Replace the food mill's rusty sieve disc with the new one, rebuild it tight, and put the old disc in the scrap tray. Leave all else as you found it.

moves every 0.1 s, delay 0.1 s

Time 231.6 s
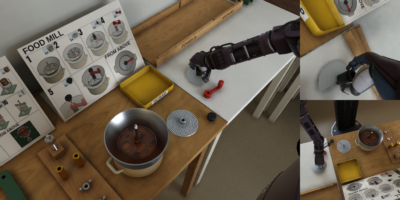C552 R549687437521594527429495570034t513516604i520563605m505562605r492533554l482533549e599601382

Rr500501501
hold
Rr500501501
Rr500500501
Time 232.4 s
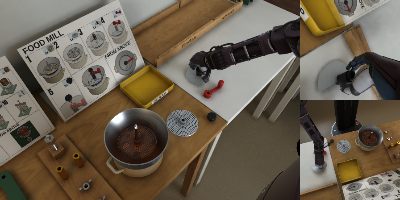C552 R549687437521594527429495570034t513516604i520563605m505562605r492534556l482533550e599601382

hold
Rt500498500i500502500m500503500
hold
Rt500496500i500503500m500504500
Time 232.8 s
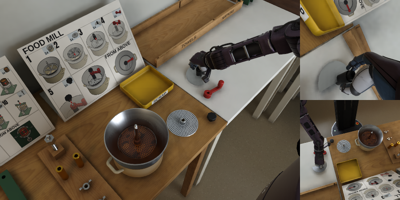C552 R549687437521594527429495570037t513515604i520564605m505564605r492534556l482533550e599601382

hold
Rt500498500
hold
Rt500498500i500503500m500502500
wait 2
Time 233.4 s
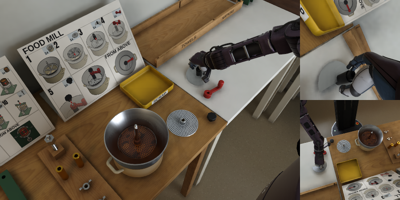C552 R549687437521594527429495570043t513512604i520567605m505567605r492534556l482533550e599601382

hold
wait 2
R498492497
R497484494
R496479493
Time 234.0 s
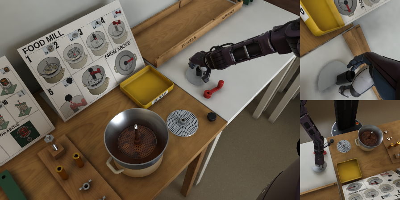C552 R548685437521594527429495570046t513510604i520569605m505568605r492534556l482533550e600600382

R495480493
R495481493
R496482494
R497488496
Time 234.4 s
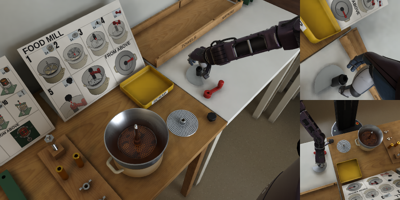C552 R547678434521594528429495570046t513510604i520569605m505568605r492534556l482533550e603597382

hold
hold
hold
R492490488497500502500
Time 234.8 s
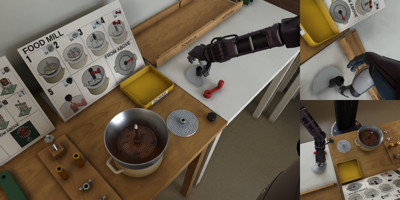C552 R546676434521594527429495570046t513510604i520569605m505568605r492534556l482533550e604596382

R485482476495500504500
R480476470493500506500
R479475470493500506500e503490500
R479475471492500506500
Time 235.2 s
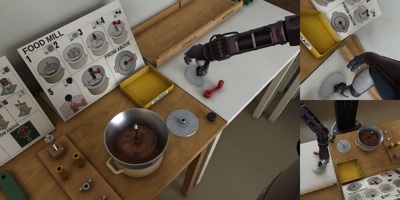C552 R539668424514597520429496570046t513510604i520569605m505569605r492534556l482533550e606593381

R480475470492500505500
R480476470492500505500
R481476470492500506500
R480475469492500506500
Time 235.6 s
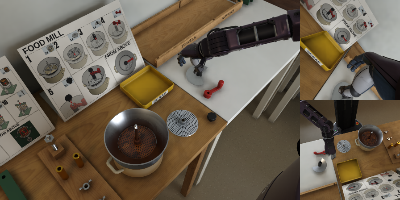C552 R532659413508599511429498571046t513510604i520569605m505569605r492534556l482533550e607590381

R480476469493500506500
R481483469493500505500
R481490468494500505500e493496503
R480494468494500506500e491497503
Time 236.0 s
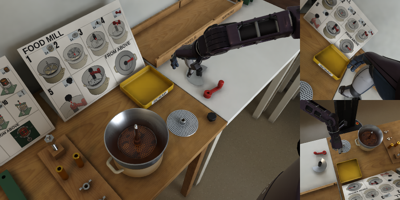C552 R524651399500600500430500571046t513510604i520569605m505569605r492534556l482533550e605588381

R479494468494500506500e489498502
R480494467494500506500e489500503
R481494467495500506500e489501503
R481494467495500506500e487501503
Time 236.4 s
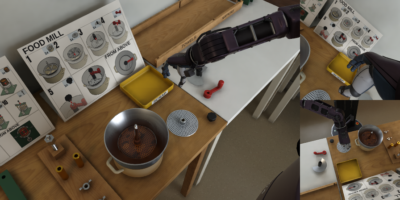C552 R516649386491599492430499571046t513510604i520569605m505569605r492534556l482533550e601588383

R480494467494500505500e484500503
R480494467494500505500e482500503
R480494468494500506500
R480494469494500506500
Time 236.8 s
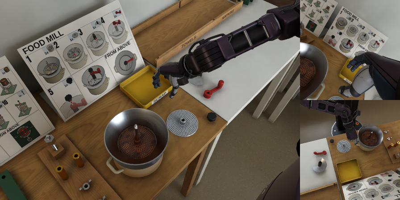C552 R509647375485598485430500571046t513510604i520569605m505569605r492534556l482533550e596588384

R480494468494500506500
R480495468495500506500
R480495468495500506500
R478499469495500505500e473503500
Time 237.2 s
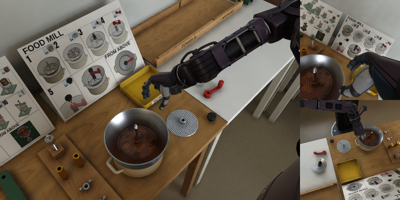C552 R501645362477595478430500571046t513510604i520569605m505569605r492534556l482533550e588589384

R476503470496500504500
R475506471496499504500
R476507472497500504500t500502500i500499500
R485515481498500502500t500507500i499497500m500497500r500500499
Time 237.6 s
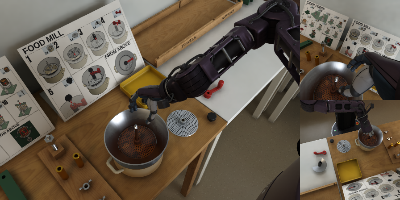C552 R491646351472592472430500571046t513510604i520569605m505569605r492534556l482533550e576592384

R495524490t500501500i500499500m500500501r500501500
R501530498t500507500i500496500m500496500r500500499
R501529499t500498500i500499500m500499500r500500501e499516498
R500519499
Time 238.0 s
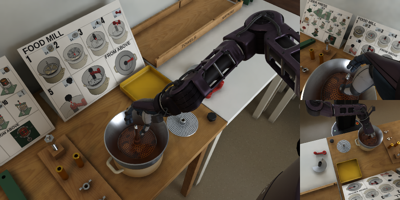C552 R489657347471591471430500571037t513516604i520565605m505566605r492534555l482533550e570600382

R500508498i500501500m500501500
hold
hold
hold
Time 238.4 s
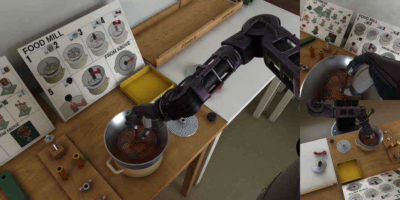C552 R489659347471591471430500571041t513512604i520566605m505566605r492534556l482533550e570601382

R500508500
R500516501500500501500
R500521500
R501520499
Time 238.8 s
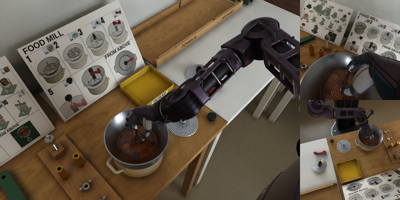C552 R489663348470591471430500571041t513512604i520566605m505566605r492534556l482533550e570603382

R501516499
R500511500
R500508500
R500507500
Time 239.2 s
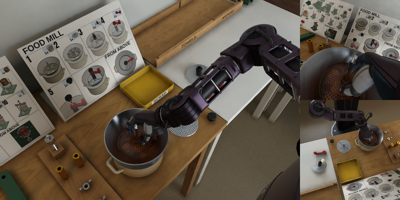C552 R489670348470591471430500571041t513512604i520566605m505566605r492534556l482533550e571608381

R500508499e498502499
R500508498
hold
hold
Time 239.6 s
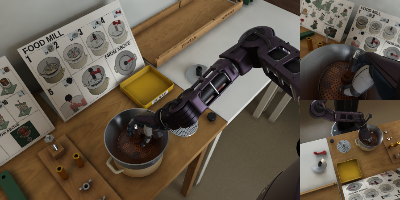C552 R489672348470591471430500571041t513512604i520566605m505566605r492534556l482533550e570609380

hold
R499500499t500501500m500499500
R499500498t501509499i500496499m500496499r500500499
Rt500505500i500495500m500495500
Rt500511500i500488500m500488500
Rt499509500i500489500m500489500
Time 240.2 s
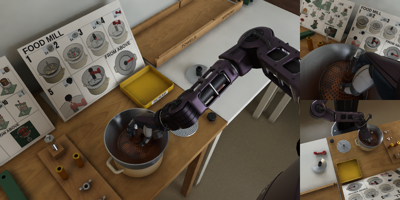C552 R489673348470591471430500571033t513518604i520563605m505563605r492534555l482533550e570609380

Rt500510500i500490500m500490500
Rt501513496i499495498m500495497r500500499l500500499
Rt503526488i498489495m499489494r500500498l501500498
Rt505536479i497483492m499484490r500500497
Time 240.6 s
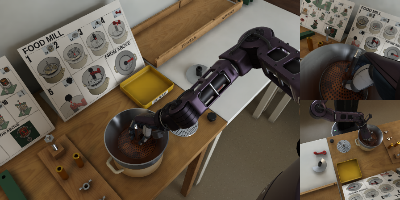C552 R489673348470591471430500571015t513525604i520553605m505553605r492534555l482533549e570609380

Rt505534481m499484492l501501498
R499499500t506535481i497481492m500481491r500500498l501500498
Rt507534481r500500498l500500498
Ri498480492r500500498l500500498
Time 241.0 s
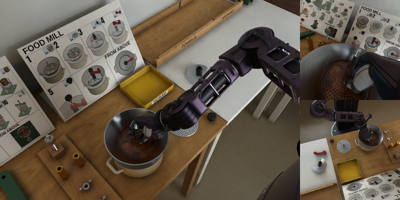C552 R489673347470591471430499571012t511528603i519553604m502552604r492534552l483533547e570609380

Rm504485492r500500498l500500498
hold
R497498499t508531483m504492496r500501498l500501498
R496497498t510525487m504494497
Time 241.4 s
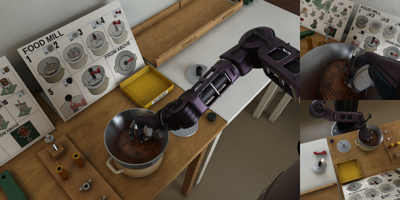C552 R490673348471591471430500571003t507532601i526551605m501544601r492534550l482533544e570609380

R495495499t511519491i490484493m502501501
R495493498t510515494i490485493m501503502r499501499l500501499
R495492497t510512495i491485494m501506504
R496493496t507513496i497489497m500499501
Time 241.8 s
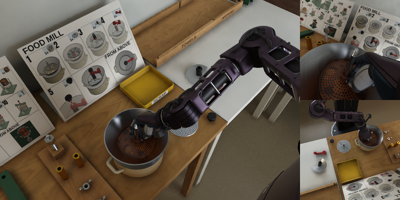C552 R490672349471591472430500571002t507533601i521552605m505544601r492535548l482535543e570608380

R496493495t507515495i498488497m500497500r500501499
hold
Rt508513496
Rt509507499i499492498m500498500
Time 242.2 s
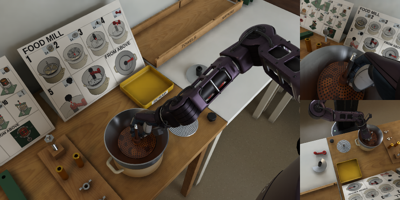C552 R489670349470591472430499572000t505536601i519550605m505545603r491536547l482535542e570608381

Rt509503500i499494498m500499500
Rt509499502i500496499m500500501
R499501494t509498502i500497499m500501501r500500501l500500501
R499503494t509497502i500498499r500499502l500499502
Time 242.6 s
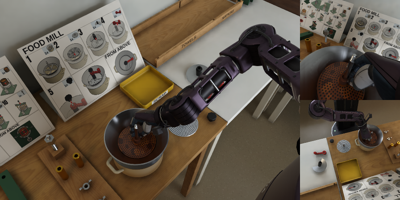C552 R489670349470591472430499571000t504535602i520549605m505546604r491536547l482535542e570608381

R499505494t509497502m500501500r500499503l501499503
R498506494t509496502m500501500r500500501l500500501
R498505493t508493502i500502500m501505501r500500502l500500501
Rt508486502i500509500m501512501r500499504l500500501
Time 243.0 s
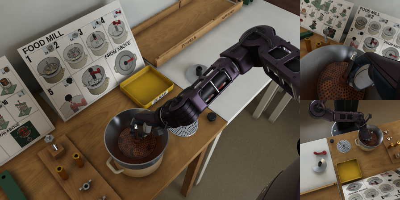C552 R489672349470591472430499571003t504534602i520550605m505547604r492535549l482534545e570609380

Rt507482502i500513500m500516500r500500504l501498503
Rt508485502i500511500l501498503
R500500499t504491500m500507500r500500502
Rt502496500l500500502
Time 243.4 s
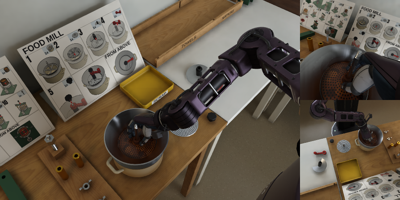C552 R488672347470591471430499571035t512516605i520563605m505563605r492535554l482532548e570609380

Rt500499500
Rr500499501
Rl500500501
Rt500501500
hold
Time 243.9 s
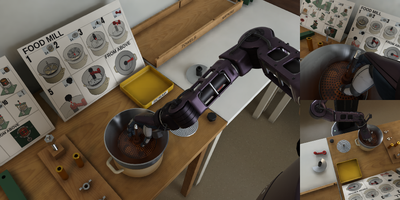C552 R489672348470591471430499571039t513513604i520564605m506565605r492534556l482532550e570609380

hold
R500500498t500503500i500498500m500499500
R500501497t500508499i499496499m500496499r500501498l500501499
Rt500505500i500495500m500495500r500501500l500501500
Rt500504500i500496500m500495500
Rt500503500i500496500m500496500r500500501
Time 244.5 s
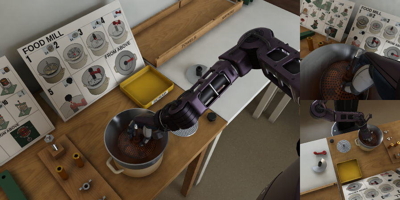C552 R489673347470591471430500571028t513520604i520560605m506561605r492534555l482533550e570610380

Rt500503500i500495500m500495500
Rt500503500m500496500
Rt500503500i500496500m500496500
Rt500504500i500495500m500495500
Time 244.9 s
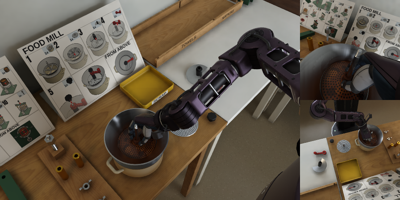C552 R489673347470591471430500571019t513523604i520555605m506555605r492534555l482533550e570610380

hold
Rt499500500i499500500m500499500
Rt500505498i499499499m500498498r500500499
Rt501510497i499496498m499496498r500500497l500500498
Rl501500498
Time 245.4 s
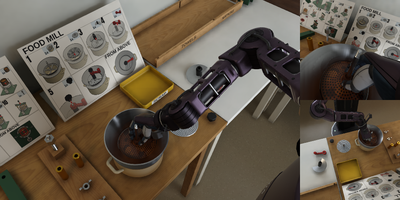C552 R489673347470591471430499571017t513524604i520553605m506554605r492534555l482533550e570610380

Rm500495499
Rr500500498l501500498
Rm500495498r500500498
Rr500500498l500500498
hold
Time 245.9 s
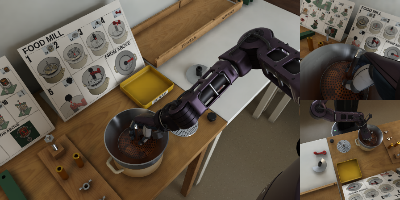C552 R489673347470591471430499571016t513525604i520552605m505553605r492534551l483533547e570610380

Rr500500498l500500498
hold
R500498499t501513497i499495499m500494498r500500498l500501498
R499496499t501514496r500501498
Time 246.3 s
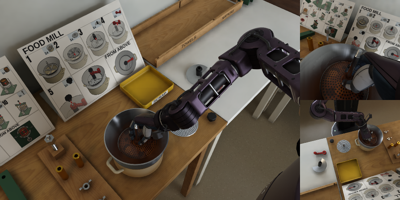C552 R489673347470591471430500571015t513525604i520552605m505553605r492534549l482534545e570610380

R499494499i499494499m500493498
R500493499i499493498m500492497l500501499
R500492499t500509498i500496499m500494498r499501499
R500493499
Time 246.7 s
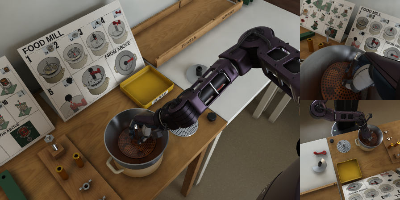C552 R489671347470591471430499571014t513526604i519552605m506553605r492535548l482535543e570609380

R500493499t500510497
R500493499t500512496i499495498m499493497r500501500
R500494499t501513496
Rt501514495i499494498m500492496
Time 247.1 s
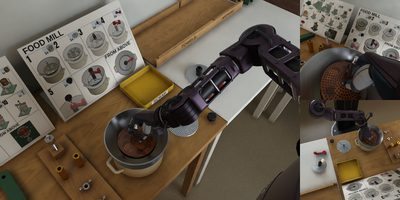C552 R489668347470591471430500571014t513525604i520551605m505553605r491536547l482535543e570607381

R500498499m500492497
hold
hold
R500497498501500500500
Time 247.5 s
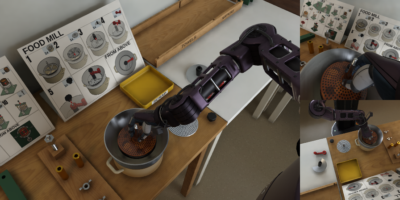C552 R489668347470591471430500571014t513526604i520551605m505553605r491536547l482535543e570607381

R500495498502500499500
R499493499502500499500e495492501
R500492499502500499500
R500491499
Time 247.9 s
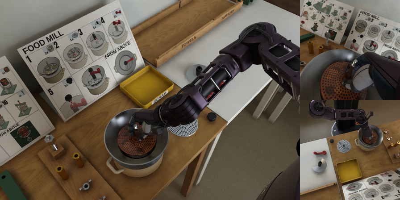C552 R489666347471592473430499571014t513526604i520551605m505553605r491536547l482535543e569605381

R500490499
R500489499501500500500
R500489499
R500489499t500513496
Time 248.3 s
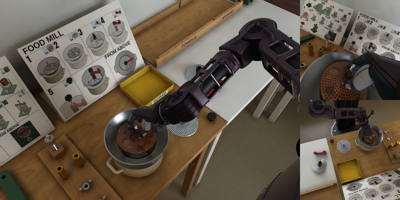C552 R489662347471592474430498571014t513526604i520551605m505553605r491536547l482535543e569603382

R500489499
R500489499
R500489499
R500489499
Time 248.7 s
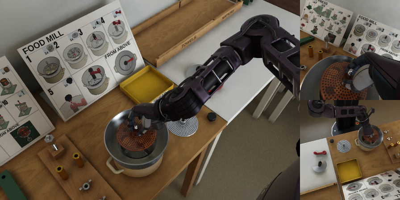C552 R489658347471592474430498571014t513525604i520551605m505553605r491536547l482535543e569601382

R501489499
R501489499
R500490498
R500489498
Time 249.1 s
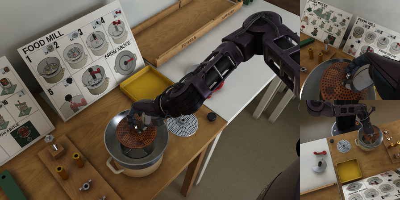C552 R489654347471592474430498571014t513525604i520551605m505553605r491536547l482535543e570598382

R500489499e500490501
R500489499
R499489498
R499489498
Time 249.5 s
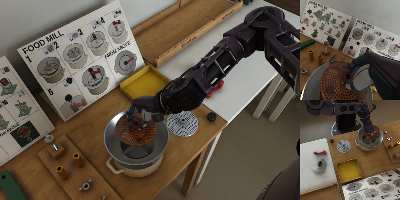C552 R489650347471592474430498571014t513525604i520551605m505553605r491536547l482535543e570596383

R500488498
R500485499
R499483499
R499488499
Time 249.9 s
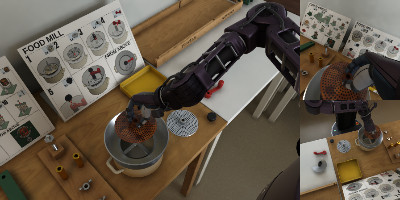C552 R489645347471592474430498571014t513525604i520551605m505553605r491536547l482535543e570592383

hold
hold
hold
R502500511
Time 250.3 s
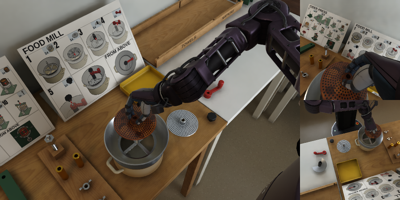C552 R488643347471592474430498571014t513525604i520551605m505553605r491536547l482535543e570591383

R504501524
R505501533501500499500
R506501533e521495502
R505501532e518495501
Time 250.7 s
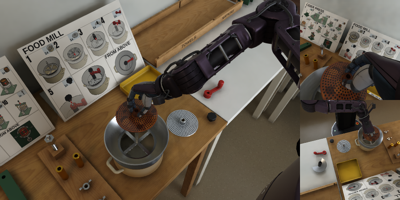C552 R490643355472593475430498571014t513525604i520551605m505553605r491536547l482535543e576591384

R503501531501500500500e516494501
R503501531t499513496m500492496
R504501532501500499500
R505501533502500499500
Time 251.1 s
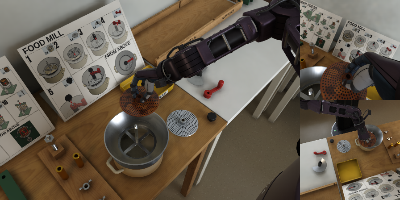C552 R491644368472593475430498571014t513525604i520551605m505553605r491536547l482535543e582589384

R504501532
R504502530
R505503530
R505508529
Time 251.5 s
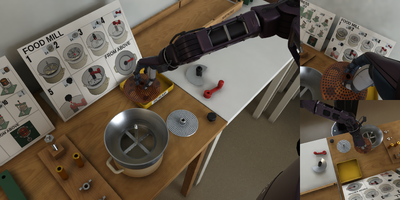C552 R493645382473593477429497571014t512525604i520551605m505553605r491536547l482535543e586589384

R503515527501501500500
R503520525
R503521524
R503520525e495505500
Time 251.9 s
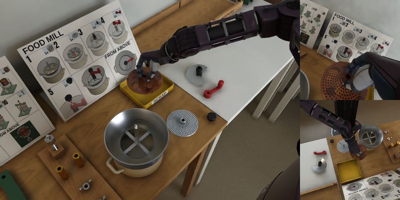C552 R494652395473594477430497571014t512525604i520551605m505553605r491536547l482535543e587591384

R502519525e493503500
R502520525
R503521525
R503521525t501514496i499496499
